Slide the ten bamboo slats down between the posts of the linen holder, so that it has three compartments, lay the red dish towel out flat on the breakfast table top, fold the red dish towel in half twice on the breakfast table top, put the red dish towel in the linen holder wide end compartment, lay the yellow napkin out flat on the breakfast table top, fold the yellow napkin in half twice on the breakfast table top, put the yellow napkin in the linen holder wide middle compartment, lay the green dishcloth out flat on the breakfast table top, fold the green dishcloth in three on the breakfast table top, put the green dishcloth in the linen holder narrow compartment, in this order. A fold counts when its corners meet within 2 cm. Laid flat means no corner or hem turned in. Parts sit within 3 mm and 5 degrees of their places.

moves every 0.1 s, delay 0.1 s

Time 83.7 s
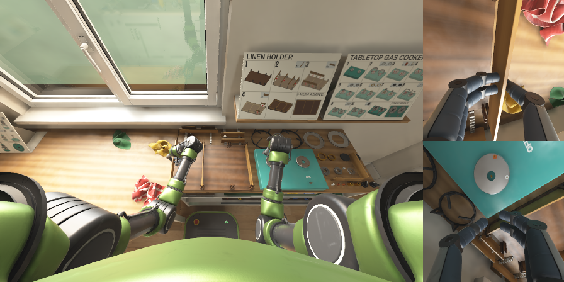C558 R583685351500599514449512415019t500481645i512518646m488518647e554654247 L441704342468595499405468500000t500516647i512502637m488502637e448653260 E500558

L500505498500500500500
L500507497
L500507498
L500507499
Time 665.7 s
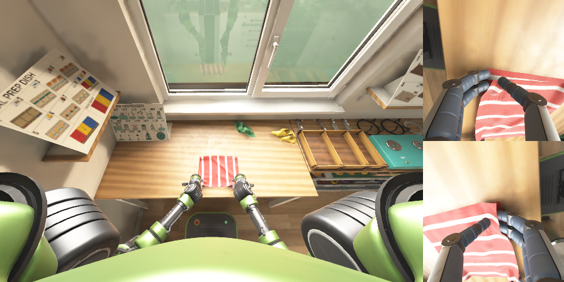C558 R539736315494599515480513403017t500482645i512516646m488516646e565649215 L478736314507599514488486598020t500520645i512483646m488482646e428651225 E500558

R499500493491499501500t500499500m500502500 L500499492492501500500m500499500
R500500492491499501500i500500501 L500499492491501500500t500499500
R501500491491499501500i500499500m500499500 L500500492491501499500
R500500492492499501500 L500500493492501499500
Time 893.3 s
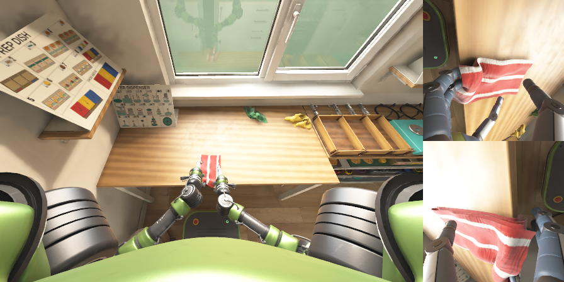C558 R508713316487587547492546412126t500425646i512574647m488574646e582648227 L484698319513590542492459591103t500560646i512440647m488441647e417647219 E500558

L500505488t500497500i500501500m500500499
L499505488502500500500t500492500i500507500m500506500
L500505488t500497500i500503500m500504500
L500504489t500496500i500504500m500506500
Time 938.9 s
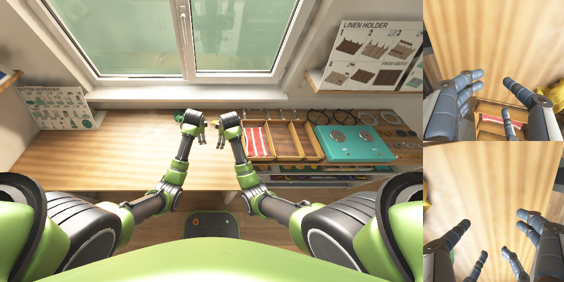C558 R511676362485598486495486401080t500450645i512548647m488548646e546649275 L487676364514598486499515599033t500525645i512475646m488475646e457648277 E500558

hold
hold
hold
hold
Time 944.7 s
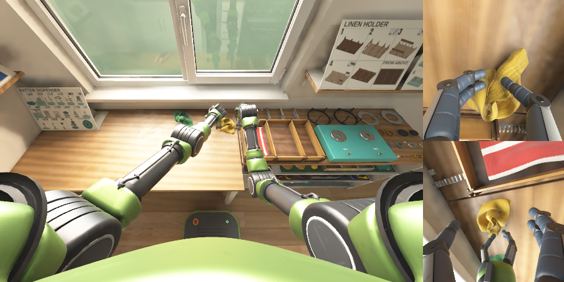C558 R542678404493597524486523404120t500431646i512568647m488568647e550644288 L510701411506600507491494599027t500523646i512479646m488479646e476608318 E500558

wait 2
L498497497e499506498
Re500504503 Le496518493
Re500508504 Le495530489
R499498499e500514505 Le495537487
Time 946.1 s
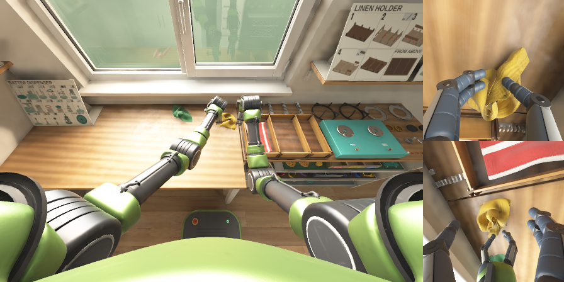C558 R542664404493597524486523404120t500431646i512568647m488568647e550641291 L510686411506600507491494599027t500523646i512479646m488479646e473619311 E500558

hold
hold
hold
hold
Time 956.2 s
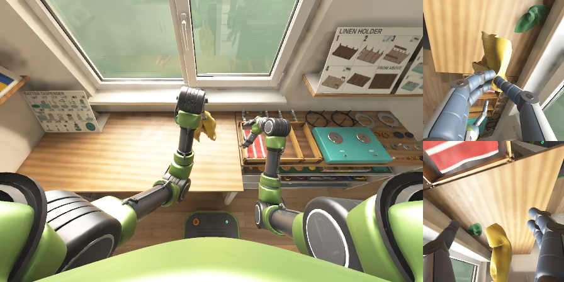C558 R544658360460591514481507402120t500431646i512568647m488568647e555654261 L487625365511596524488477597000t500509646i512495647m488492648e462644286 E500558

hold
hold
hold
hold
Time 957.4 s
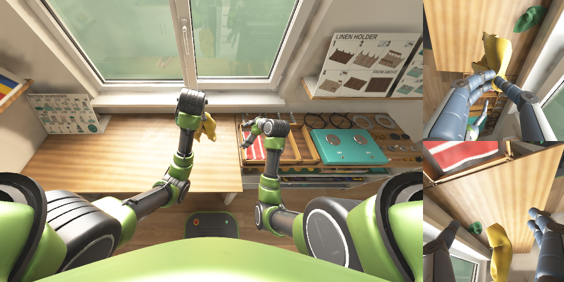C558 R543660360460591514481507402120t500431646i512568647m488568647e555653260 L487626365511596524488477597000t500509646i512495647m488492648e461643285 E500558

hold
R496503500499500503500
R493508502499500507500
R489516504497499512500
R487522505497498516500
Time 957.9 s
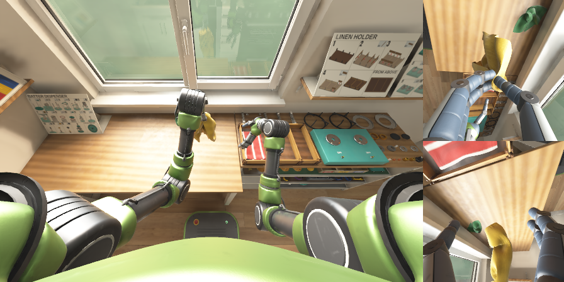C558 R542661361457589513481505402120t500431646i512568647m488568647e555653260 L487626365511596524488477597000t500509646i512495647m488492648e461643285 E500558

R485526507496498518500
R483528508496498519500
R482529509496498520500
R482530510496498520500
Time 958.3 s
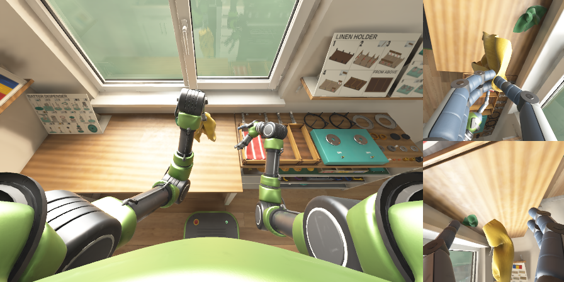C558 R537669363440580508483497402120t500431646i512568647m488568647e556653260 L487626365511596524488477597000t500509646i512495647m488492648e461643285 E500558

R482531510496498520500
R482531510496498519500
R484526509497499517500
R487520507497499513500
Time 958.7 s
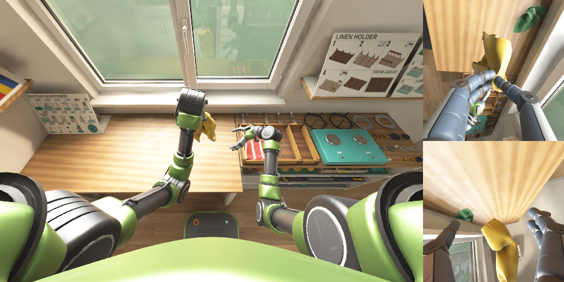C558 R531679366424565503487489401120t500431646i512568647m488568647e556653262 L487626365511596524488477597000t500509646i512495647m488492648e461643285 E500558

R492512503498500509500
L500499498
hold
R499499499
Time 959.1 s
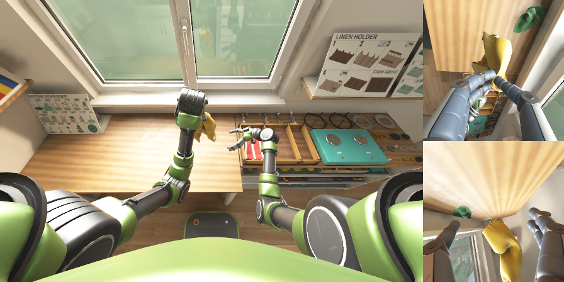C558 R528683368418557501489485402120t500431646i512568647m488568647e557652264 L487626365511596524488477597000t500509646i512495647m488492648e461643285 E500558

hold
hold
R498499499t500508500i500492500m500492500 L499499499500498499500
R498499499500501501500t500512500i500489500m500488500 L499499498501496499500
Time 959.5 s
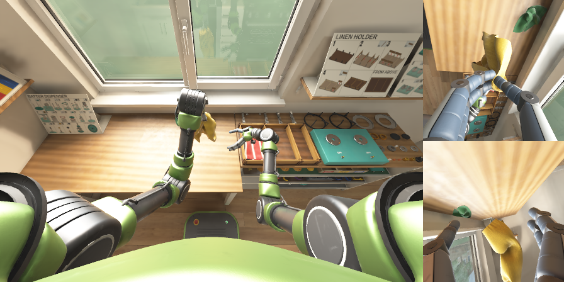C558 R528683368418557501489485402119t500431646i512568647m488567647e557652264 L487626365511596524488477597000t500509646i512495647m488492648e461643285 E500558

R496499498500502502500t500511500i500489500m500489500 L499499498502494498500
R496498498500503504500t500511500i500489500m500489500 L499500497503492498500
R494498498500505505500t500511500i500489500m500488500 L499500497504489497500
R494497498500506505500t500511500i500489500m500488500 L499499496504487496500
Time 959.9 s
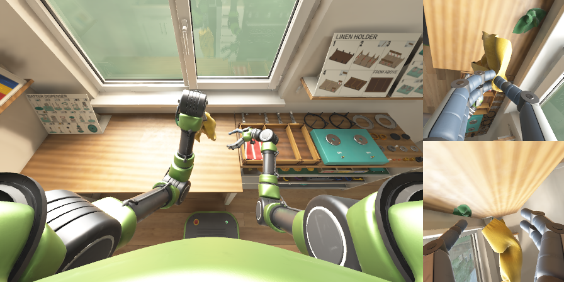C558 R527682367417555503487485402089t500446646i512553647m488553647e557653263 L487626365511596527481476595000t500509646i512495647m488492648e461644284 E500558

R493497497500506506500t500511500i500489500m500488500 L499499496504485496500
R493497498500506506500t500511500i500489500m500488500 L499499495505484495500
R492497497499506507500t500511500i500488500m500490500 L499499495505484496500
R492497497499506507500t500507499i500494499m500494499 L499499495505484496500
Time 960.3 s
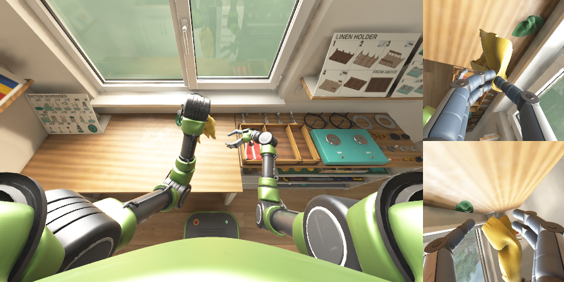C558 R525682367414550508481484403062t500460646i512540647m488538647e556653260 L487626364511594533465473590000t500509646i512495646m488492648e462645282 E500558

R492498497499506507500t500502500i500498500m500497500 L499499496504484496500
R493498498500507506500t500507498i500495499m500495499 L500500496504485495500
R492498497500507506500t500516496i500487498m500488498 L499500496504485495500
R492498497500507506500t500504500i500497500m500497500 L499500495505485496500
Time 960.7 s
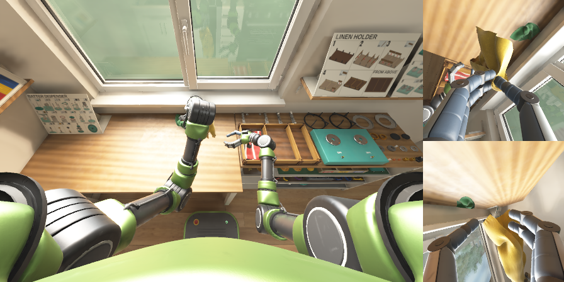C558 R523681367411543514476481405047t500468645i512533646m488532646e555654257 L487626363509592539449471581000t500509646i512495646m488492648e463646279 E500558

R492497497499506507500t500495502i500503501m500504501 L499500495505484496500
R492497498499506507500t500491502 L499499495505484496500
R493498498499506507500 L499500496504484496500
R493498498499506506500 L499500496504484496500
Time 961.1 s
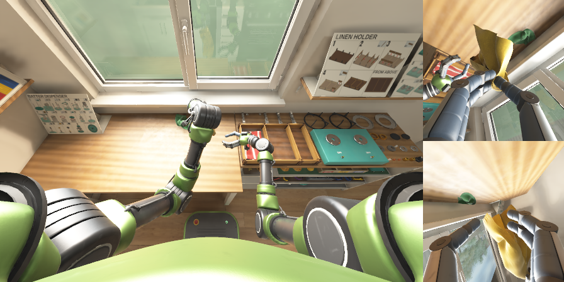C558 R520680367409537520471478407048t500467645i512532647m488532647e555654254 L487626362507589545434470569000t500509646i512495646m488492648e464646277 E500558

R493499498500507506500 L500500496504484495500
R492499498500507506500 L500500496505484495500
R492499497500507506500 L500500495505484495500
R492497497499506507500 L500500495505484496500
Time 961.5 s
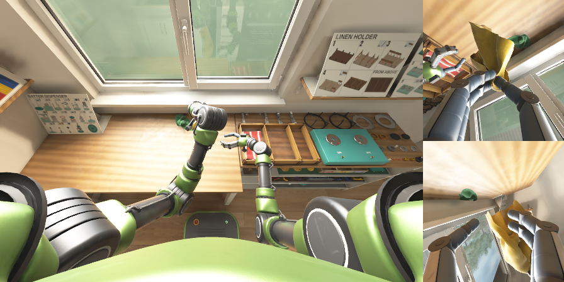C558 R518680366409531526466476409050t500466645i512533647m488533647e554654250 L487626362503587550422471555000t500508646i512495646m488492648e465646276 E500558

R492497496499506507500 L500500496504485496500
R491498497499506507500 L499499497504485496500m500526485
R491498497500506506500 L499499497504485496500
R492498498500507506500 L500500496504484496500
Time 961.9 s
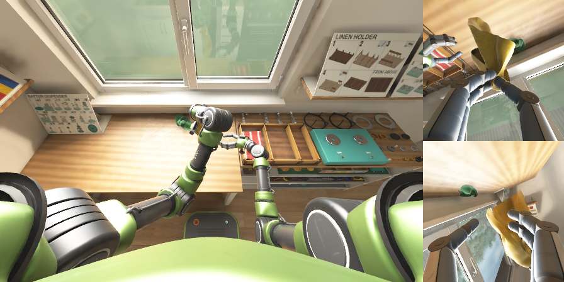C558 R516679366408525532462472412050t500466645i512533647m488533647e554654247 L487626361498584554413472540000t500508646i512495646m488493648e467646276 E500558

R493499498500506506500 L500500496504486496500
R494499498499505505500 L500499496504488496500
R495499498500504504500 L500499497503490497500
R496498498500503503500 L500499498502492498500
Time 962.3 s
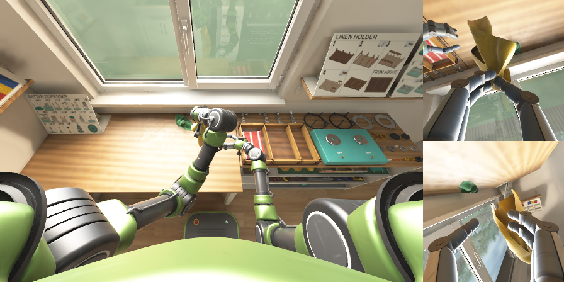C558 R514679366409519538458469415050t500466645i512533647m488533647e553654244 L487626360493582557407474525000t500508646i512495646m488493648e468646276 E500558

R497499498
hold
L499499498
hold
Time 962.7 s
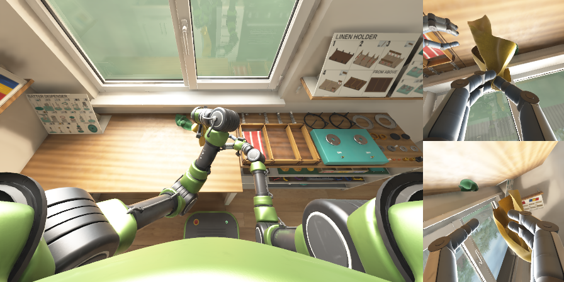C558 R513679366410517539457468415050t500466645i512533647m488533647e553654243 L487626360491581558405475520000t500508646i512495646m488493648e469645276 E500558

hold
hold
hold
hold
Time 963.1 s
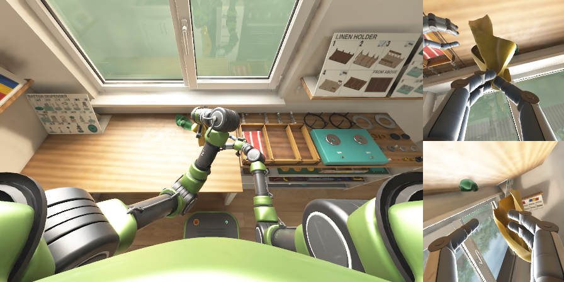C558 R513679366410517539457468415050t500466645i512533647m488533647e553654243 L487626360491581558405475519000t500508646i512495646m488493648e469645276 E500558

hold
hold
hold
hold
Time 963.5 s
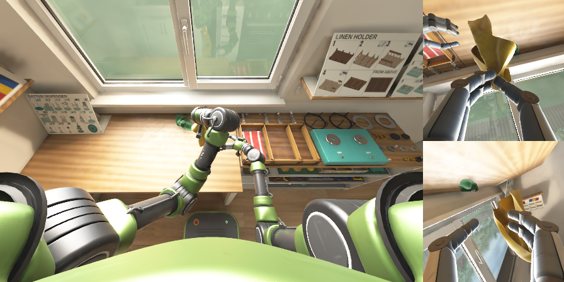C558 R513679366410517539457468415050t500466645i512533647m488533647e553654243 L487626360491581558405475520000t500508646i512495646m488493648e469645276 E500558

hold
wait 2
R496498501500501500500
R491496502500502499500
R484495505500504498500
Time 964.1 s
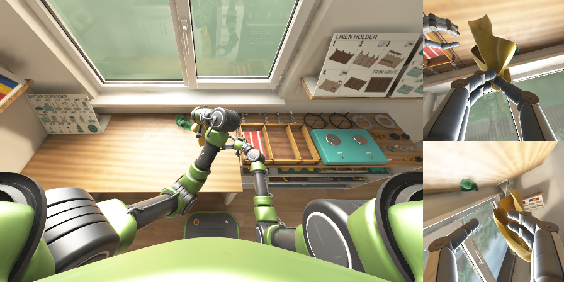C558 R513679366410517540457468416050t500466645i512533647m488533647e553654243 L487626360491581558405475520000t500508646i512495646m488493648e469645276 E500558

R479494507501506497500
R475495510501507497500
R474495511502507497500
R475496511
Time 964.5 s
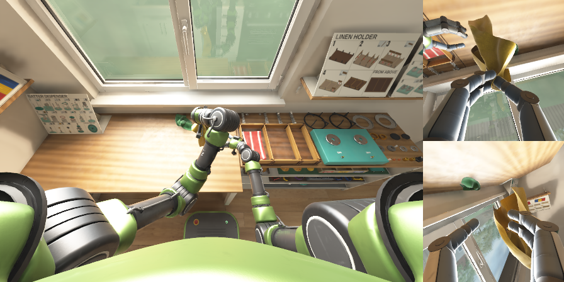C558 R506677369413520545451470418050t500466645i512533647m488533647e554654243 L487626360491581558405475519000t500508646i512495646m488493648e469645276 E500558

R477498511
R478500511
R479502511
R480504511
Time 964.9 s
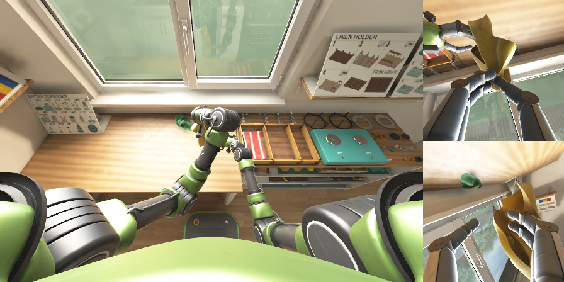C558 R499677373415520548448471420050t500466645i512533647m488533647e553654246 L487626360491581558405475520000t500508646i512495646m488493648e469645276 E500558

R481505510
R484505509
R488505506
R493502504
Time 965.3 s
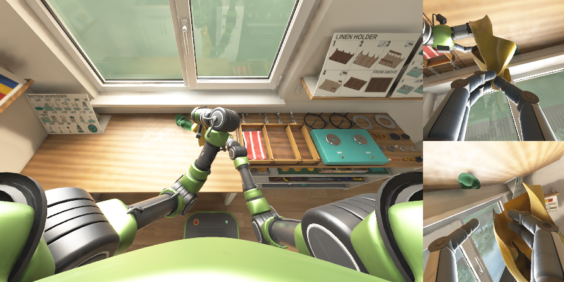C558 R494679376415520548448471420050t500466645i512533647m488533647e552654251 L487626360491581558405475520000t500508646i512495646m488493648e469645276 E500558

hold
hold
hold
hold
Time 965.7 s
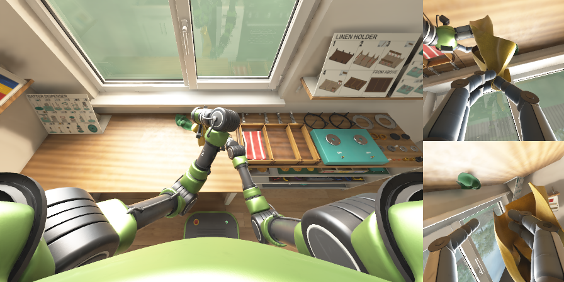C558 R493679377415520548448471420050t500466645i512533647m488533647e552654252 L487626360491581558405475520000t500508646i512495646m488493648e469645276 E500558

hold
R496498501t500505500i500495500m500495500
R492498503
R488498504t500505500i500495500m500495500
R487499504t500505500i500495500m500495500
R490499503t500505500i500495500m500495500
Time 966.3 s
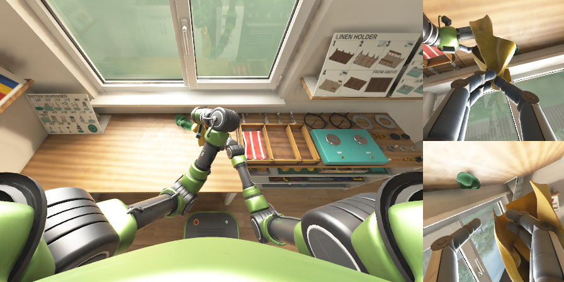C558 R491679378415520548448471420041t500470645i512529647m488529647e551654253 L487626360491581558405475520000t500508646i512495646m488493648e469645276 E500558

Rt500505500i500495500m500495500
Rt500505500i500495500m500495500
Rt500505500i500495500m500495500
Rt500505500i500495500m500495500
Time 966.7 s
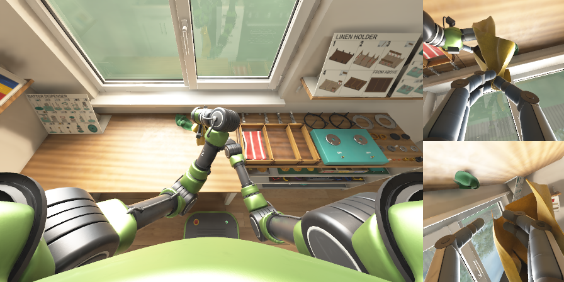C558 R488679379415520548448471420029t500476645i512523647m488523647e551654255 L487626360491581558405475520000t500508646i512495646m488493648e469645276 E500558

Rt500505500i500495500m500495500
Rt500505500i500495500m500495500
Rt500505500i500494500m500495500
Rt500505500i500494500m500495500
